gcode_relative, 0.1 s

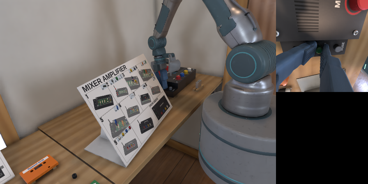R 453 -138 848, -20 5 -98, -95 23 20, 14. Base. Camera -46 691 1282, 58 -69 -43, -78 -62 -7

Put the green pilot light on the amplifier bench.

G91 G1 X-0.6 Y0.6 Z5.0 A0.0 B0.0 C0.0 S0.4
